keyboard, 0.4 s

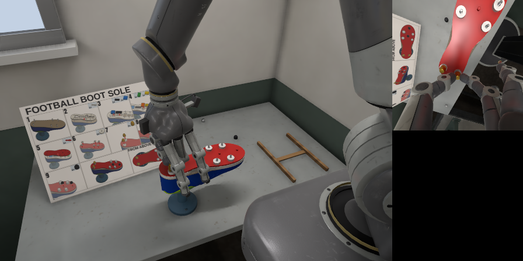R -72 456 493, 0 100 0, 66 0 -75, 7, tips 0 -16 176, 30 95 176, 0 14 178, -30 94 176. Base. Camera 656, -1 59 81, 100 2 0

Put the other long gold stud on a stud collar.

> d1 q32 z3 thumb 0 -12 4 middle 0 15 5
